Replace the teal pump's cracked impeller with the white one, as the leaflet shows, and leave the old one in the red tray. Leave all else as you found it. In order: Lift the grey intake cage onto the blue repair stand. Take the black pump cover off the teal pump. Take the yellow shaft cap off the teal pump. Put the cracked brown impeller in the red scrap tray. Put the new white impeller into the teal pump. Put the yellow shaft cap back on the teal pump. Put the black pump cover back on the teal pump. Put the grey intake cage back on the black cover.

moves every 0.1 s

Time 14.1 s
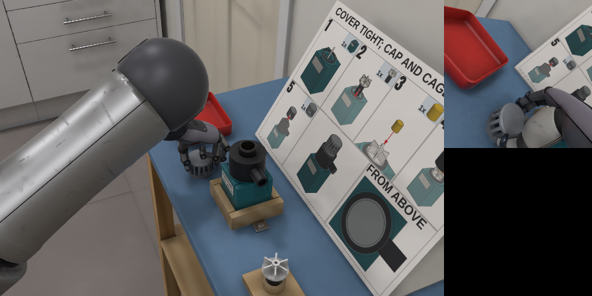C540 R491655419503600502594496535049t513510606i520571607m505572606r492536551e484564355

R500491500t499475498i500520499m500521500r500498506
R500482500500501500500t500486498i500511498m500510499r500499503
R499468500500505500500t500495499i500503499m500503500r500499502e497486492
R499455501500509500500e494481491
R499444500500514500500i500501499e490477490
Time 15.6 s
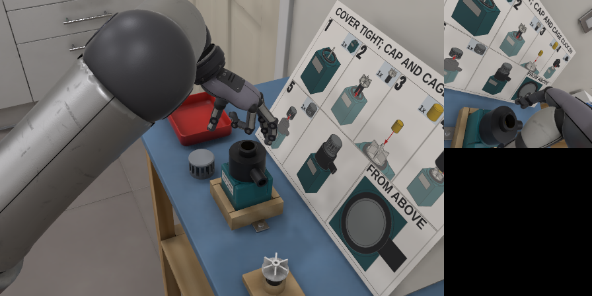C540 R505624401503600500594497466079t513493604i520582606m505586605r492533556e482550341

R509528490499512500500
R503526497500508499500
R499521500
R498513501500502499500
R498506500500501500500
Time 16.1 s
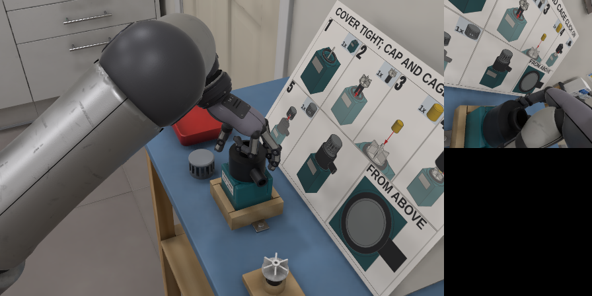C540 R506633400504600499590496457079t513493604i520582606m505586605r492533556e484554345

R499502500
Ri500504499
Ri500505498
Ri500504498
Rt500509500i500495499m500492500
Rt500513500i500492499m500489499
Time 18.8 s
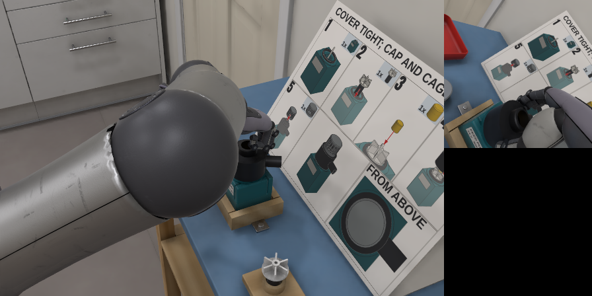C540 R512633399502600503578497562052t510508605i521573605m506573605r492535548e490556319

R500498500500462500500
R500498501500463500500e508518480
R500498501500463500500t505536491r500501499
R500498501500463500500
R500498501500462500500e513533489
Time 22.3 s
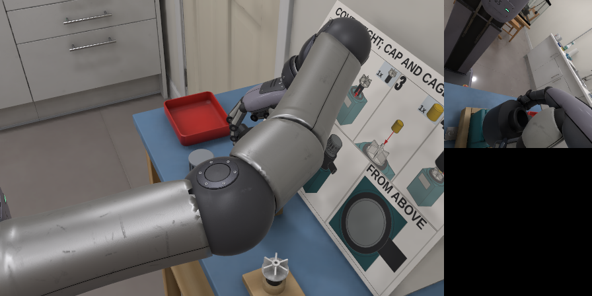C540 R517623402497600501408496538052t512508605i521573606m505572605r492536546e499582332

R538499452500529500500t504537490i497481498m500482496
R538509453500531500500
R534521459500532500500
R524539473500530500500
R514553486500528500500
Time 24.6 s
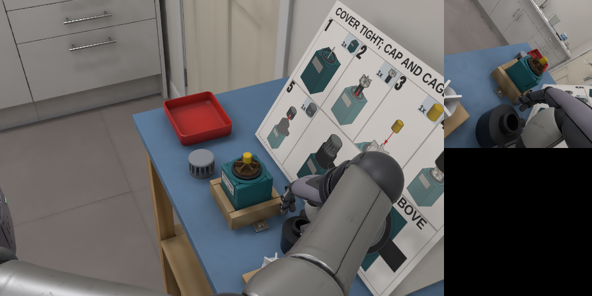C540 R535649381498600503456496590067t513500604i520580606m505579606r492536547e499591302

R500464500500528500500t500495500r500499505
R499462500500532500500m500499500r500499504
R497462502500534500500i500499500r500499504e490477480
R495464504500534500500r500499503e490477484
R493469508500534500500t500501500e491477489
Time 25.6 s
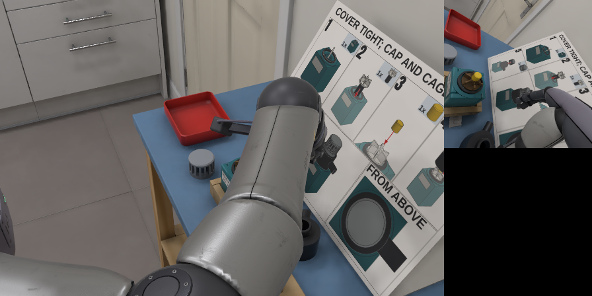C540 R528624383502600503551497586079t513493604i520585605m505585606r492534555e492569294

R478498525500535500500e498474531
R477499524500535500500e498476537
R476499524501535499500e497476542
R476499525501535499500e496478546
R477499525501535500500e494481551
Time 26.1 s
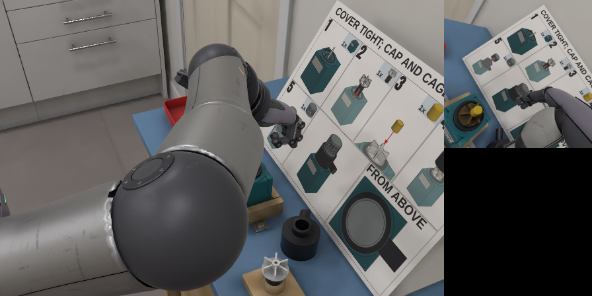C540 R517624392503600502587497550079t513493604i520585605m505585606r492534555e491558310

R479499524500534500500e492485552
R483501518500532500500e492490546
R488502512500529500500
R493502506500524500500
R497502503500519500500
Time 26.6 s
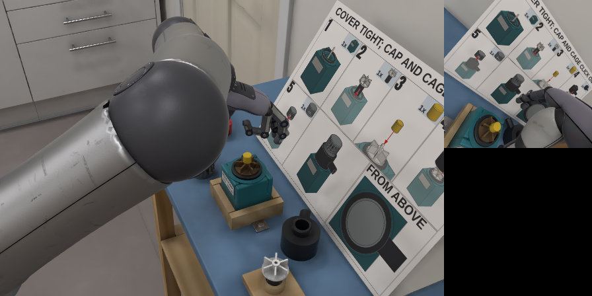C540 R509624399503600501600497506079t513493604i520585605m505585606r492534555e488554329

hold
R500500501500505500500
hold
R499500500
hold
hold
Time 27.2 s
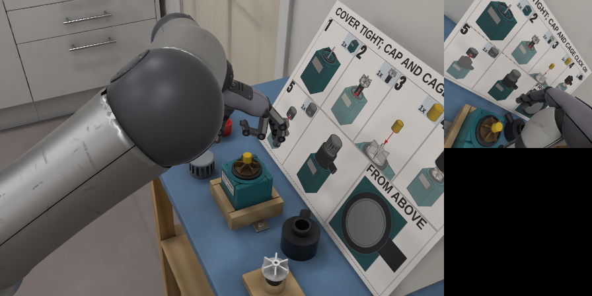C540 R508625399503600500600497496079t513493604i520585605m505585606r492534555e487554332

Ri499501500m500495499
Rt500498500i497502500m499475494
Rt500497499i495503499m499457477
Rt500497499i494502499m500459463
Ri496502499m501476467
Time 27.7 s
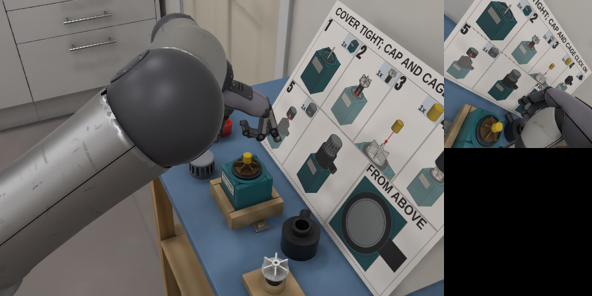C540 R508625399503600500600497496063t513491603i515587605m504545586r492534555e487554332

Rm501492480
Rt500499500
Rm500499495
R499501500t500509501i500496501
R500508500t500517501i500488501
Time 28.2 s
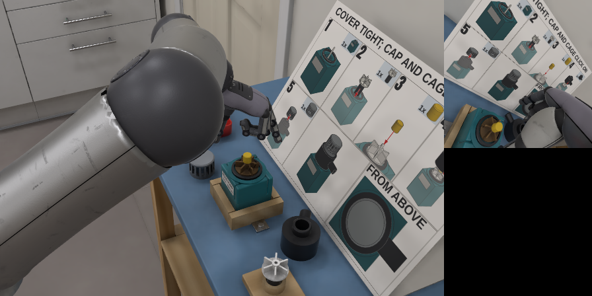C540 R508625399503600500600497496055t513494604i513587605m505537563r492534555e487554332

R500515500t500514501
R500519500t500512500i500487500
R500519501t500513500i500487500e505509505
R500515501t500512500i500486500e505509504
R500512501t500505500i500494500
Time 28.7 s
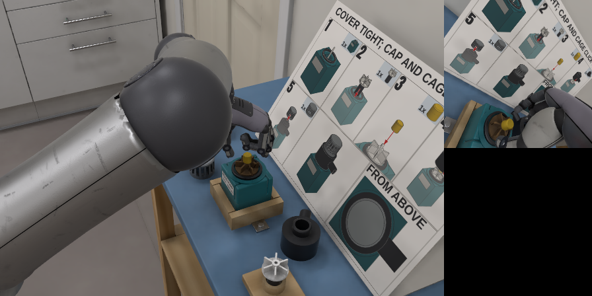C540 R509632399503600500600497496024t513514605i513566605m505537563r492534555e489557333

Rt500502500i500495500
R499503500t500501500i500497500
Rt500502500
Rt500509499i500491499m500500499r500500499
Rt500502500i499499500r500500501
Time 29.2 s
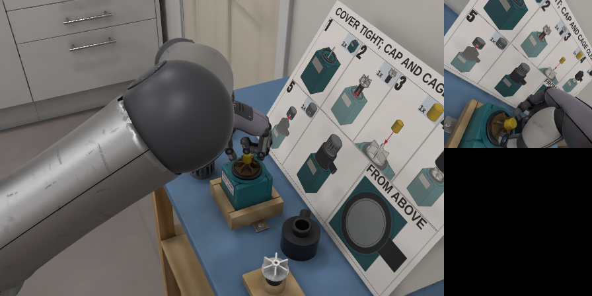C540 R509634399503600500600497496016t513519604i513559605m505537562r492534555e489557334

Rt500509498i500492498m500500498r500500498
Rt500503500i500497500m500500501r500500501
Rm500500501
Rt500501501r500500501
Rt500502501i500498501
Rt500503500
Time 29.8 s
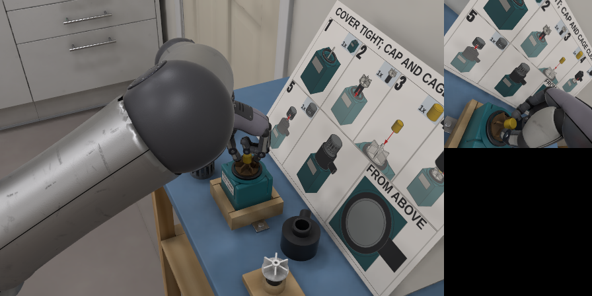C540 R509634399503600500600497496010t513523604i513555605m505536562r492534556e489557334

Rt500505500i500497500
Rt500505500i500495500
Ri500495500
Rt500501500i500495500
Rt500503499i500497499
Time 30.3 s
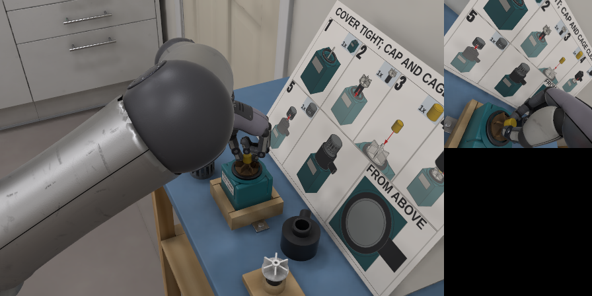C540 R509634399503600500600497496004t513527605i513551606m505536563r492534556e489557334

R499497500t500508497i501493497m500500499r500500499
R499493500t501514495i502488495m500500497r500500497
R499489500t501515495i502486495
R498487500m500500497
R498487500m500500497r500500498
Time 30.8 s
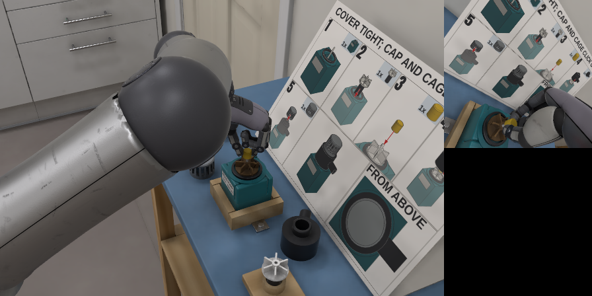C540 R508630399503600500600497496002t513529604i513550605m505537559r492534553e489556333

R499488501r500500498
Rm500500497r500500498
hold
R499498500m500500497r500500498
hold
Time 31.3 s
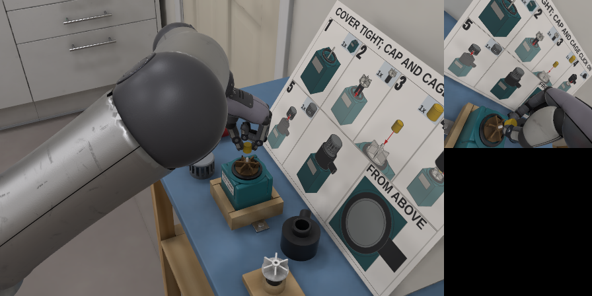C540 R508628399503600500600497496002t513529604i513550605m505537556r492534550e488555333

hold
R496500490i502488495m500500498r500501498
R494500478t501512496
R490500463i502489496m500501498e501495467
R487501454r500501499e501495459
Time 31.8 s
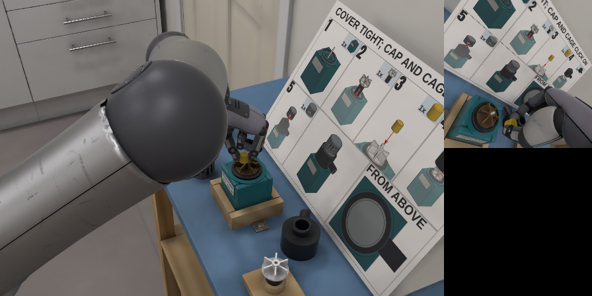C540 R506628391503600501600497496002t513529604i513550605m505537553r492535548e488553327

R486509448t501511496e501499456
R487519450r500501499e502503460
R491536464e507512478
R496549480e512519500
R499555494e515524515
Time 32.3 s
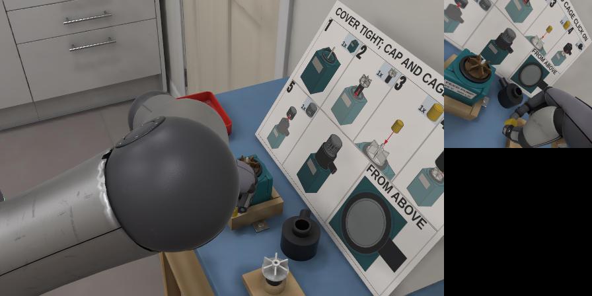C540 R502641375503600501600497496002t513529604i513550605m505538553r492536547e490556314

R500552500e515525519
R499542501
R499532501
R498523501
R499515501
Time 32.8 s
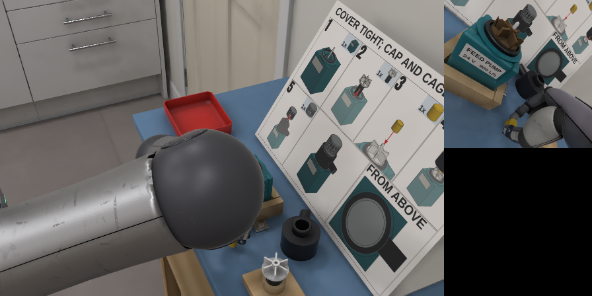C540 R502657375503600500600497496002t513529604i513550605m505538553r492536547e495565321

R499508501
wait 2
R499500500
hold
Rt501508498i501492498
Rt500503499i500497499
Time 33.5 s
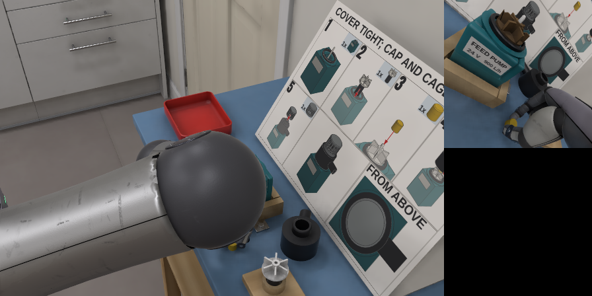C540 R502658375503600500600497496002t513529604i513550605m505538553r492536547e495566322

Rt500499500i500501500
Rt500498500i500502500
Rt500497500i500503500
Rt500496500i500504500
Rt500491500i500509500m500499504r500499504
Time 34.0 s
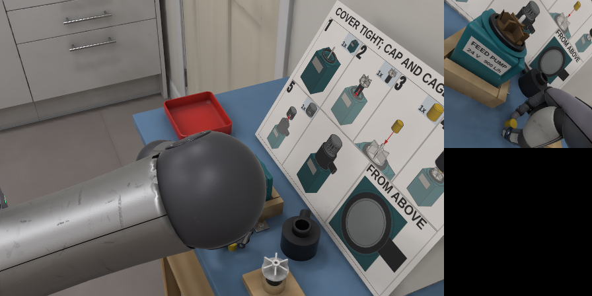C540 R502658375503600500600497496007t513526604i513553605m505538553r492536547e495566322

Rm500499503
Rm500499506r500499504
Rt500497500m500499506r500499505
Rm500500505
Rm500500504r500499504
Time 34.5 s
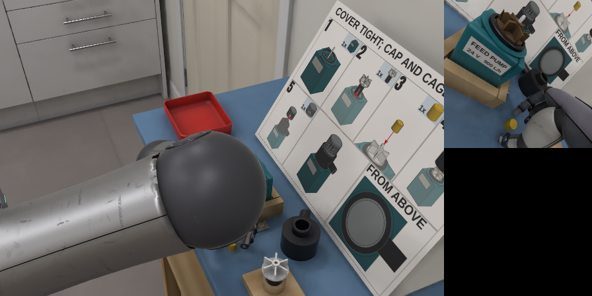C540 R502658375503600500600497496018t512518604i513561605m505536560r492534553e495566322

R499498501r500500502
R500490501
R500480501
R500467500500498500500
R499458500500495500500i499500500
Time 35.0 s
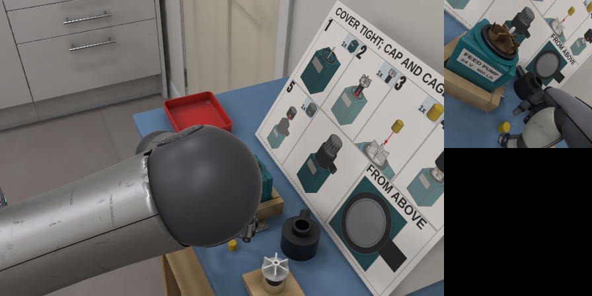C540 R502653375503600500600497497019t512517604i513561605m505536562r492534555e494563319

R499449499500492500500e485476471
R499444501500491500500e484478469
R501444511500488500500e485481478
R504450524500486500500e489485492
R507466539500484500500e496492512
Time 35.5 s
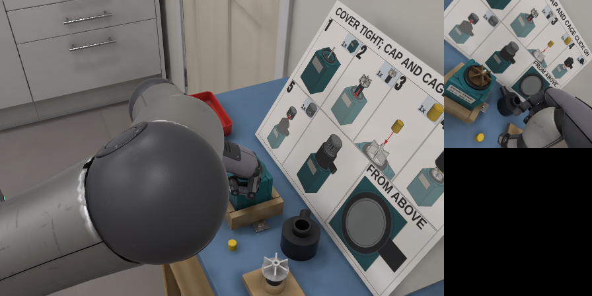C540 R504631377503600501599497511019t512517604i512562605m505536562r492534555e487553310

R510482549500483500500e503500526
R511495552500484500500e506505534
R511500548500486499500e506508532
R508501534500488499500
R504500519500491499500
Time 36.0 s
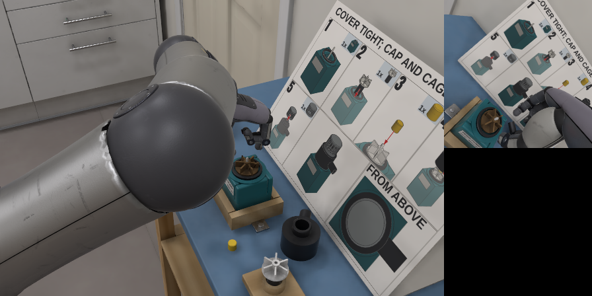C540 R510627397503600501594497533019t512517604i512562605m505536562r492534555e489555321

R502499507501494500500
hold
hold
hold
R499509501t500496500i500504500
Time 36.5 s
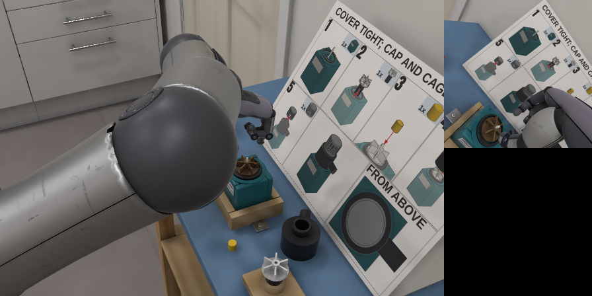C540 R511627399503600502592497538019t512517604i512562605m505536562r492534555e490555321

R499518501t500494500i500506500
R499524500
R500522500
R500518501
R500513501
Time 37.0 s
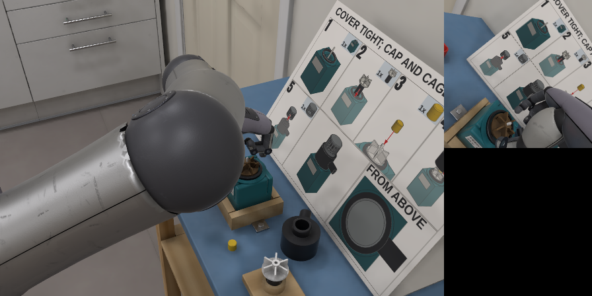C540 R511635399503600502592497538027t512512604i512567605m505536562r492534555e491558324

R500507501
R499503500
hold
hold
hold
Rt500505500i500496500
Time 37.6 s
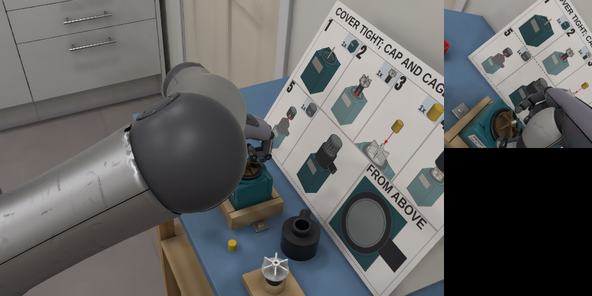C540 R511637399503600502592497538028t512512604i512567605m505536562r492534555e492559324

Rt500513500i500488500
Ri500488500
Rt501511500i501487500
Rt500508500i500494500
Rt500503500i501494500
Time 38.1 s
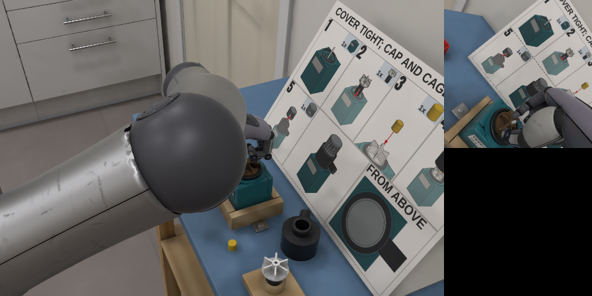C540 R511637399503600502592497538007t513525604i513553606m505536562r492534555e492559324

Rt500503500
Rt500502499i501494498
Rt501507498i501491497m500500498r500500498
Rt501506498i501493498m500500497
R499499501r500500497
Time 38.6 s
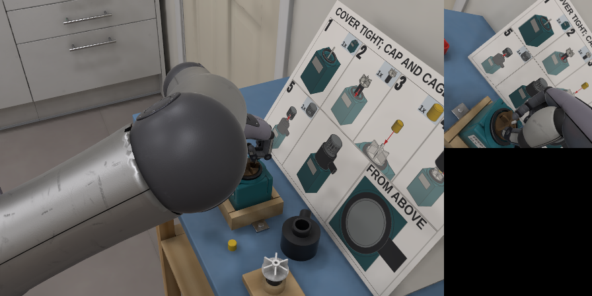C540 R511637399503600502592497538005t513526604i513550605m505536561r492534554e492559324

R499495501i501495499m500500497
R499491502m500500497r500500498
R499483501r500500498e498496496
R499477500e497494493
R499469500m500500498r500501498e495490492
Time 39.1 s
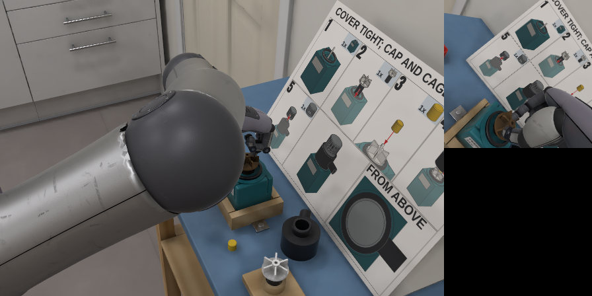C540 R511632399503600502592497538005t513526604i513550606m506537557r492534551e491557323

R499464501e493488492
R498464501i501494498
R498469501
R498479501
hold
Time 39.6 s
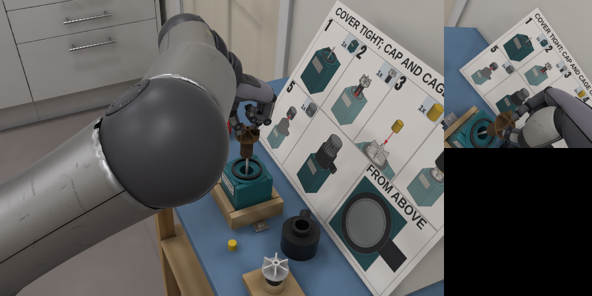C540 R510619399503600502592497538004t513526604i514550605m506537556r492535550e488553320

hold
hold
hold
R496499510500498500500
R492499520500496500500
R486500535500494500500e499503530
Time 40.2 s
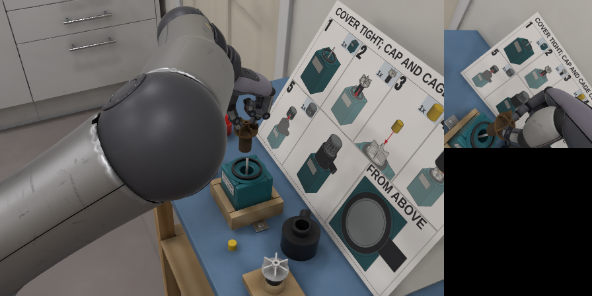C540 R510618402503600502592497540004t513526604i514550605m506537556r492535550e488552323

R482500545500492500500e497504538
R478500553500491500500e495507546
R477500558500490499500e492508550
R475501561500489499500e489512552
R475501562500489499500t501508498i500494498e486514551
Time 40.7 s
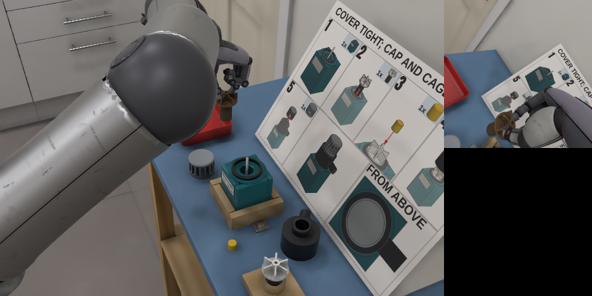C540 R502618424503600502586497551004t513526604i514550605m506537556r492535550e485555342

R474500561501489500500t501509498i500492498m500501499r500501499e484517550
R474501560501489500500t502510497i501491497m500501498r500501498
R475506558501487500500t502511497i502490497
R477515554501486500500t501512496i503487495
R482532543501484500500i502486495m500500499r500500499
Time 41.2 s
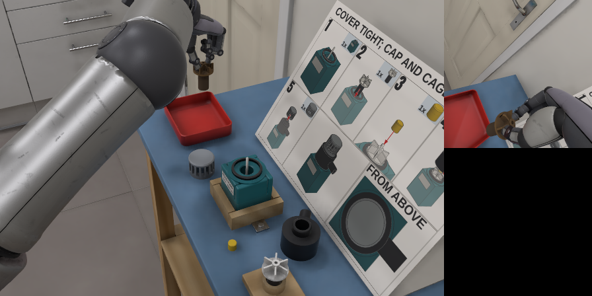C540 R493621450502600502575497566004t514527604i514550605m506538554r492536548e478564363

R488546530501484500500e496535523
R495552515501485499500i501487495e505533512
R498550505501488499500e509529504
R499540501501492500500e507521502
R499532499500495500500t500508498i501492497
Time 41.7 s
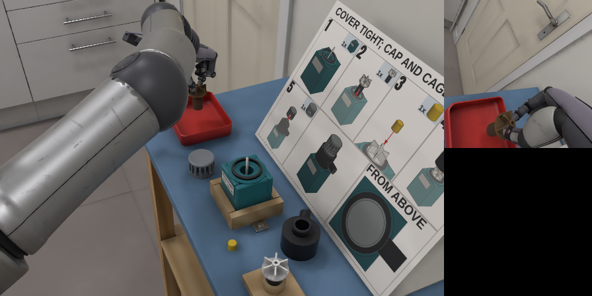C540 R491641459502600503561497579003t513527604i513549605m506538553r492536547e478577369

R499522500t500505499i501495499
R500515499m500500501r500500501
R500508500m500500502
Ri501494498r500500502
hold
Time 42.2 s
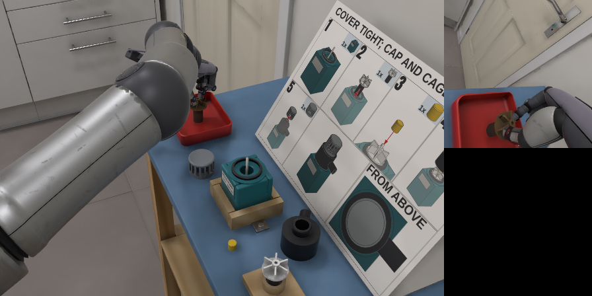C540 R491647459502600503559497581004t513527604i513549606m506538555r492536548e478580370

Rt501505499i501495499m500500501r500499501
Rr500499501
Rt501504499i500496499
Rt500502499i500499499r500501500
Rt500499500i500501500
Rt500498500i500502500m500500499
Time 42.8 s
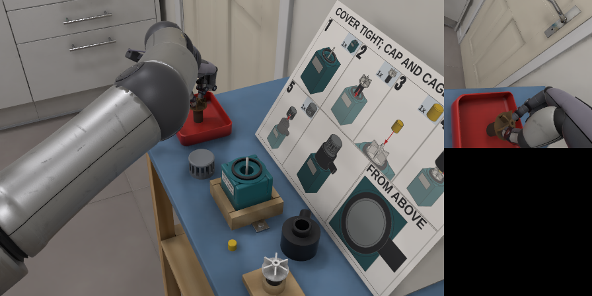C540 R491647459502600503559497581005t513526604i513550606m506538555r492536549e478580370

Rt500497500i500504500
Rt500495500i500505500
Rt500487500i499515500m500499503r500499503
Rt500482499i499517499r500499504
Rt500489500i499512500m500500505
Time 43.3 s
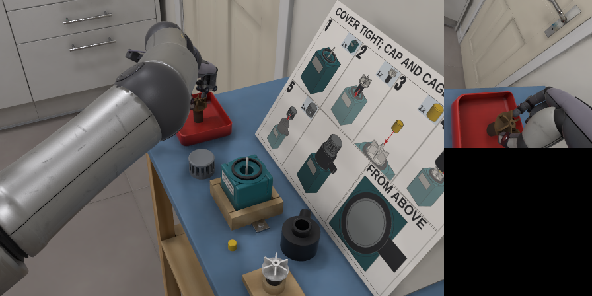C540 R491647459502600503559497581022t513515604i513563606m506537557r492535552e478580370

Rt500496500m500500505r500499503
R499498500r500499502
R499489500t500502500r500499502
R499478500
R499464500
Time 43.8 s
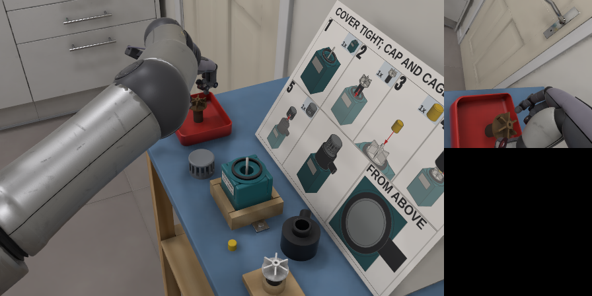C540 R491644459502600503559497581029t513511604i512568606m506537562r492534555e478578370

R500455497500501500500e500480492
R504453484500502500500e508475482
R510459468
R516473452
R519487442e527476446
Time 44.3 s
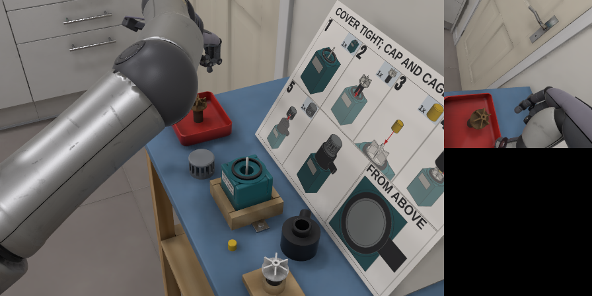C540 R494627450502600503561496579029t513511604i512568606m506537562r492534555e482567360

R520496437500501500500e527482442
R519500435e523486441
R518501436e519489439
R518501436e515493439
R518501436e511496438
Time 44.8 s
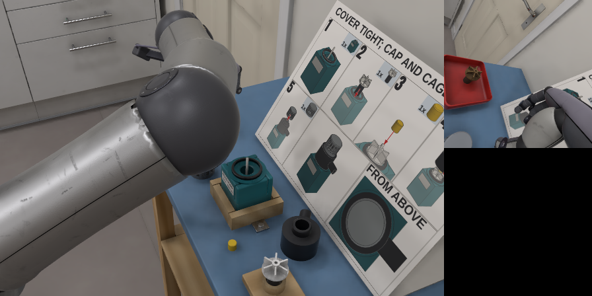C540 R502627423503600504561495579029t513511604i512568606m506537562r492534555e491561334

R518501436e507499437
R517502437499501501500e503502437
R517501437e499506437
R516501437e495509436
R516500437e490512435
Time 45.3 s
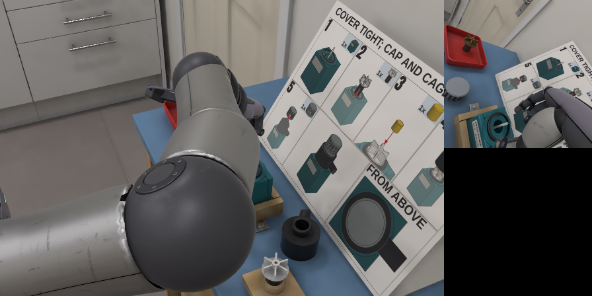C540 R509627398502600504562496578029t513511604i512568606m506537562r492534555e492562306

R516499438e486516436
R517498438e482519438
R518498439499501500500e478522440
R518500440e476527445
R515505445
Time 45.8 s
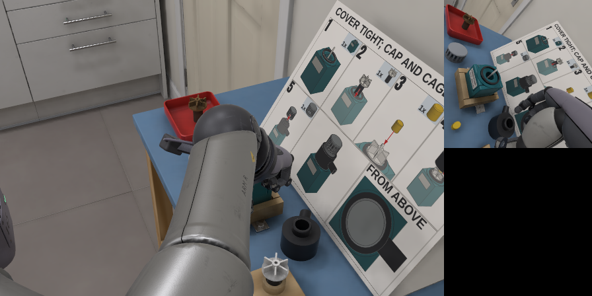C540 R516627368502600504563496578029t513511604i512568606m506537562r492534555e484571280

R512510454
R508517470
R505521485499501500500
R502517495
hold
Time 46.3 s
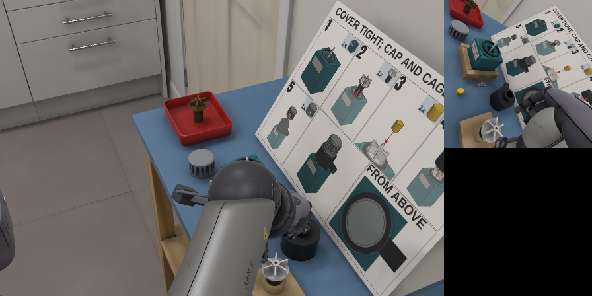C540 R520633355502600503563497578029t513511604i512568606m506537562r492534555e478579270

hold
R499500501
hold
R500501501
R501508502
R502517502500499500500
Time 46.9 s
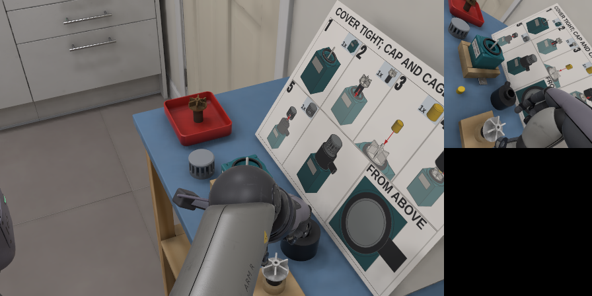C540 R520635355502600503563497577029t513511604i512568606m506537562r492534555e478579270

R502522502
R502522502
R501519501
R500515501
hold
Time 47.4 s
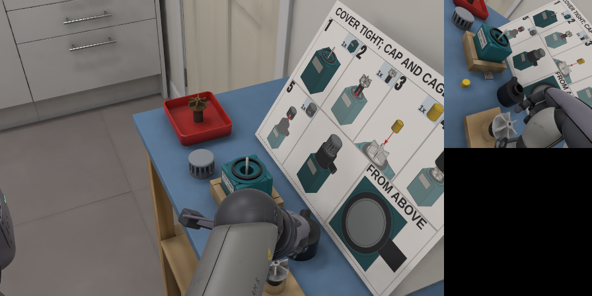C540 R521643356502600503563497578029t513511604i512568606m506537562r492534555e480581271

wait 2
R499500500
hold
Rt500504500i500496500
Rt500512500i500488500
Ri500488500
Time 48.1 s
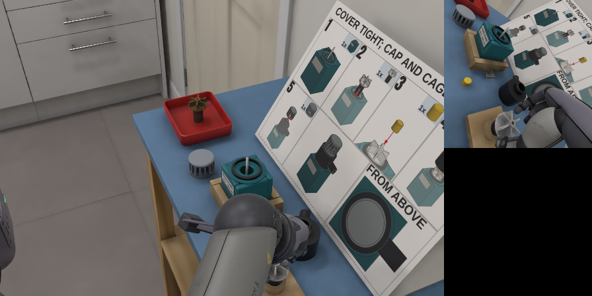C540 R521644356502600503563497578023t513514604i512564606m506537562r492534555e480581271

Rt500511500i501486500
Rt500510500i501493500
Rt500501500i500496499
Rt500504499i501493498
Rt501507497i502489496m500500498r500500498
